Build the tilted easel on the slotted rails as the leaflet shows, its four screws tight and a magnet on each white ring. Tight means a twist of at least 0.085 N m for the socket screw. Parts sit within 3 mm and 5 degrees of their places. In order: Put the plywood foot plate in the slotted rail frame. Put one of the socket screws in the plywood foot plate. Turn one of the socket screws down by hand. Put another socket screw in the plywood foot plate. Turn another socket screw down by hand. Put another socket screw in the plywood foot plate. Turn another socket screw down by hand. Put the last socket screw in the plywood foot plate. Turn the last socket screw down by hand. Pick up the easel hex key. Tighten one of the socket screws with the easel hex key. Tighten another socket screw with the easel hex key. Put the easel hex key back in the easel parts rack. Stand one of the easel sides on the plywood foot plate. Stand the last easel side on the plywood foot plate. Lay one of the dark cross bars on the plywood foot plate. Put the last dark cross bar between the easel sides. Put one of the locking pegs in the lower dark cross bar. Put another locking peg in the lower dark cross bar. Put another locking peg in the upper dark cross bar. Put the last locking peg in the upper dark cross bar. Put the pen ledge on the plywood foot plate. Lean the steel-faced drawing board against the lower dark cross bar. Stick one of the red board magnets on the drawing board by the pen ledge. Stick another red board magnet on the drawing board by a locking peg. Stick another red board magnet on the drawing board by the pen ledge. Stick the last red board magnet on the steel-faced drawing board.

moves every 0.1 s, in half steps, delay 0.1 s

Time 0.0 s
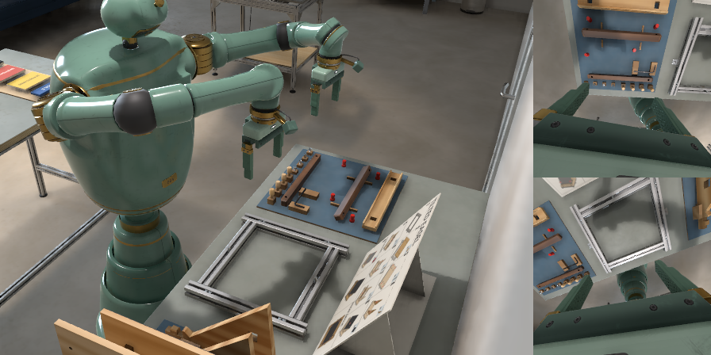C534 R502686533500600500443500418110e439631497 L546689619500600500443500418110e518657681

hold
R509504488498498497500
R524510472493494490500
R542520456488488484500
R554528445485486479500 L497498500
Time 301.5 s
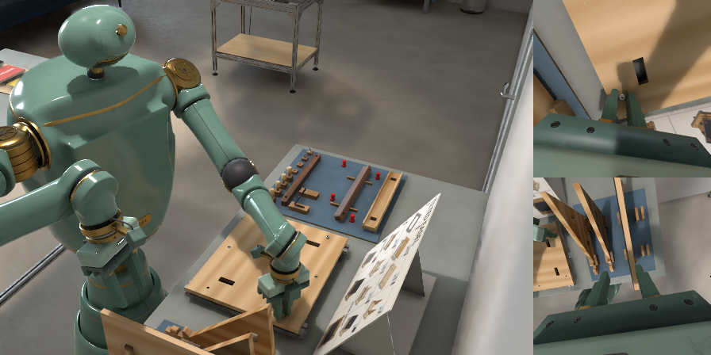C534 R444685425523597488460498408045e364655420 L515751475500600500581500559016e487699542

L500498503500438500500
L498498501500438500500
L500500500500438500500
L500500500500436500500
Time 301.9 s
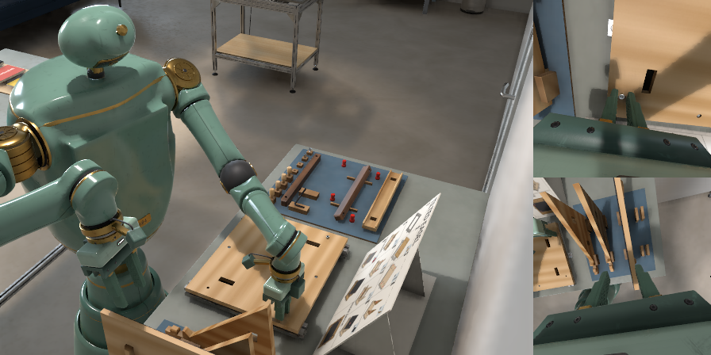C534 R444685425523597488460498408045e364655420 L515751475499600500546500589016e486700541

L498498501500436500500
L498498501500438500500
L500500500500438500500
L500500500500438500500
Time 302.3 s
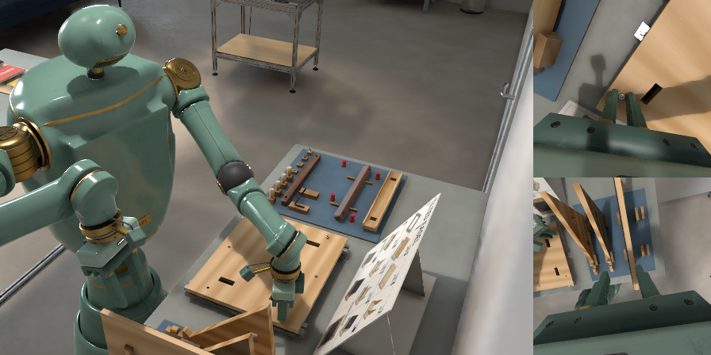C534 R444685425523597488460498408045e364655420 L515751475499600499501501600016e485701541

L500498500500438500500
L500498500500438500500
L498500501500436500500
L498500501500436500500
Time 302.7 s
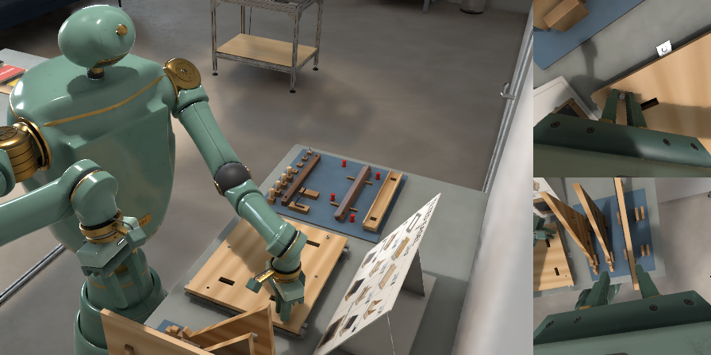C534 R444685425523597488460498408045e364655420 L515751475499600499456501590016e483701540

L500498500500438500500
L500498500501438502500
L498500501501438502500
L498498501500438500500
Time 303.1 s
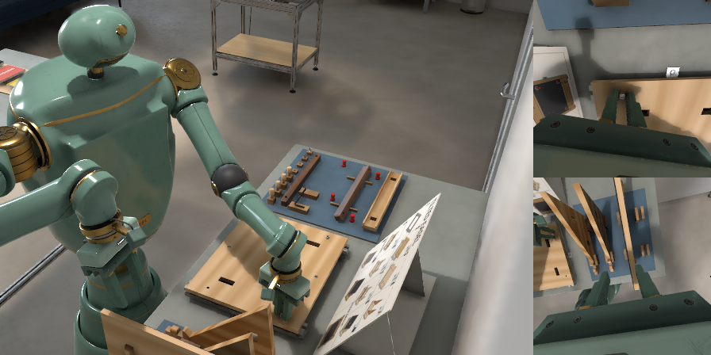C534 R444685425523597488460498408045e364655420 L515751475499600499420500560016e481701539

L498498501500438500500
L498498501500438500500
L500500503500438500500
L500500500500438500500
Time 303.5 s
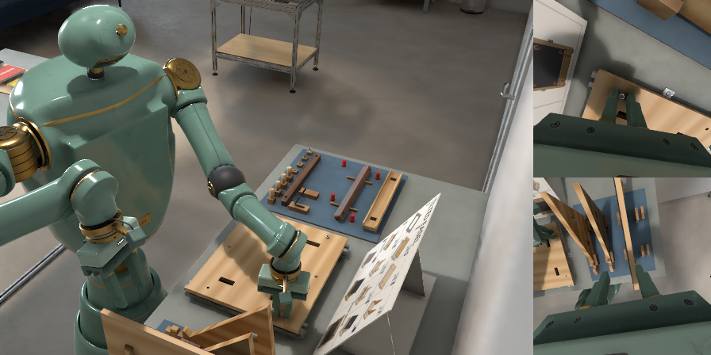C534 R444685425523597488460498408045e364655420 L514751475499600499402500518016e479702538

L500500500500452500500
L498498501500476500500
hold
hold
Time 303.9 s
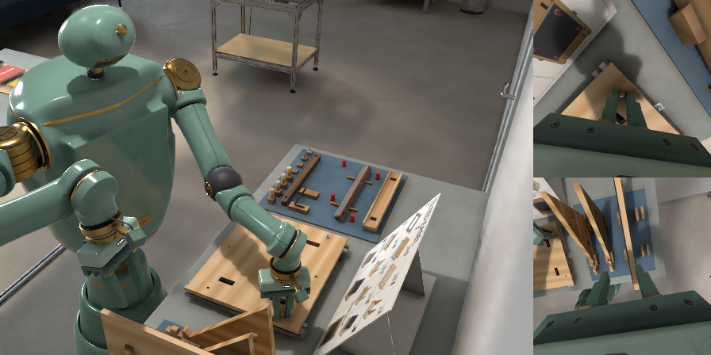C534 R444685425523597488460498408045e364655420 L514751475500600499401499484016e477702537

hold
L501500502
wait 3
L500498500500500500496
hold
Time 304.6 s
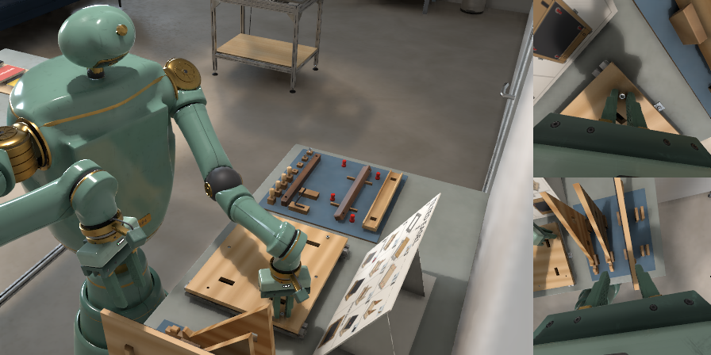C534 R444685425523597488460498408045e364655420 L514751475500600499401499484016e477702537

L500500500500500500496
L498500501500500500497
hold
L498498501500500500497
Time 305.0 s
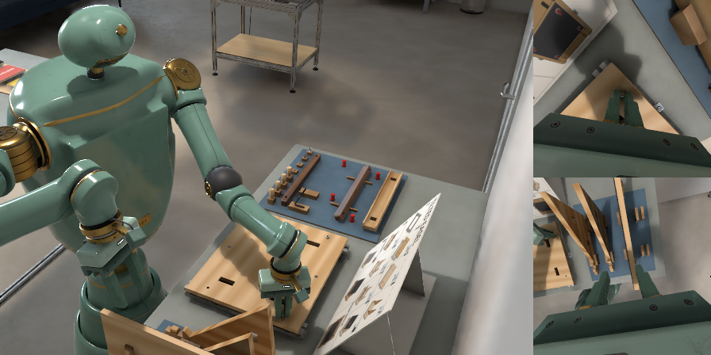C534 R444685425523597488460498408045e364655420 L514751475500600499401499484009e477702537

hold
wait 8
L500498500
hold
hold
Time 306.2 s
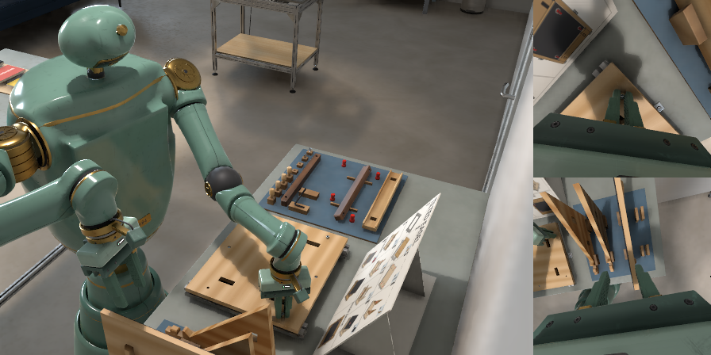C534 R444685425523597488460498408045e364655420 L514751475500600499401499484009e477702537

hold
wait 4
L500498500500518500500
L498498501500550500500
L498498501499572498500
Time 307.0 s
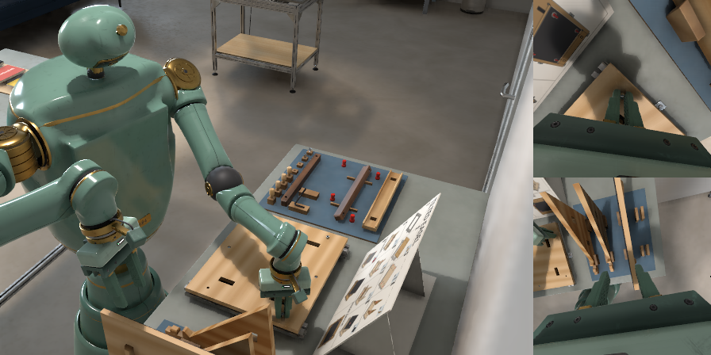C534 R444685425523597488460498408045e364655420 L514751475499600499400499494009e478702537

L498498501499568498500
L498498501500548500506
L498500501500534500500
L498500501500528500500
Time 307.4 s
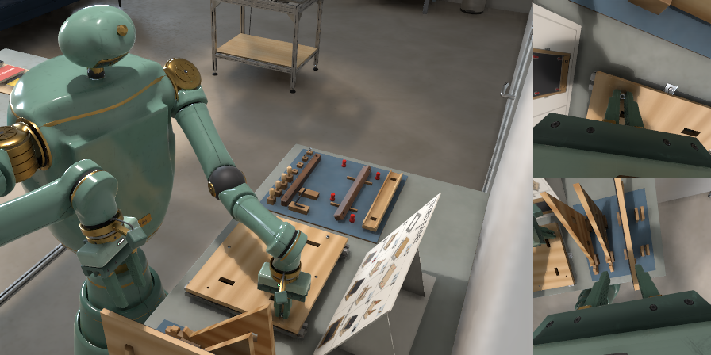C534 R445685425523597488460498408045e364655420 L514751475500600499407500536009e479702538

L498500501500526500500
L498498501500526500500
L500498500500526500500
L500498500500526500500
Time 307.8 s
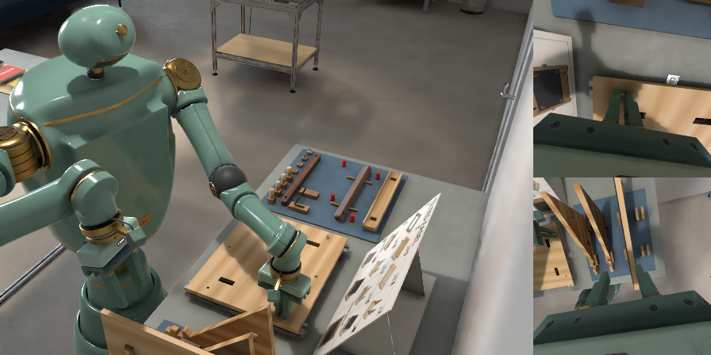C534 R444685425523597488460498408045e364655420 L515751475500600499415500552009e480702538

L498498501500528500500
L498498501500538500500
L498498501500560500506
L500500500500576500500
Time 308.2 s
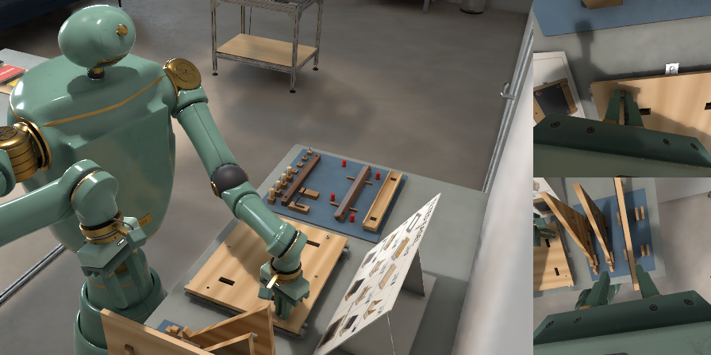C534 R445685425523597488460498408045e364655420 L515751475499600499433500574009e481702539

L500500500500580500500
L500500500499580498500
L501498502499580498500
L501498502500580500500
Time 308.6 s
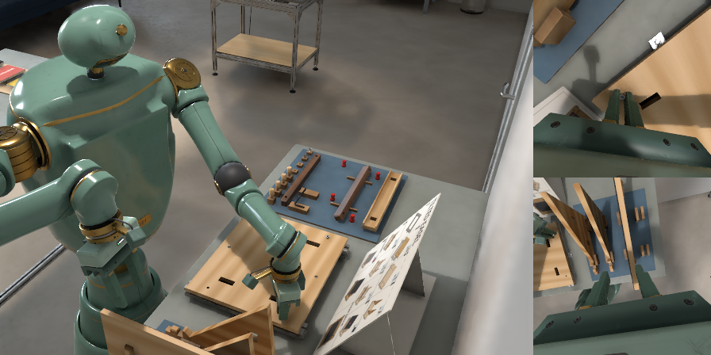C534 R444685425523597488460498408045e364655420 L515751475499600500478500598009e483701540

L500498500500582500500
L498498501500582500500
L498498501499582498500
L500498500499580498500
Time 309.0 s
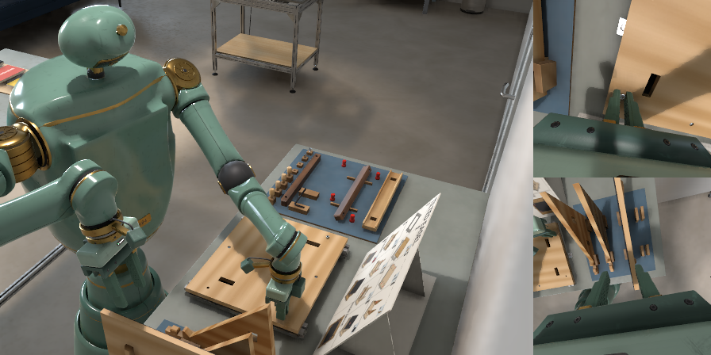C534 R444685425523597488460498408045e364655420 L515751475499600500544500590009e485700541

L500500500500580500500
L498500501500568500500
L498500501500548500500
L498498501500532500500
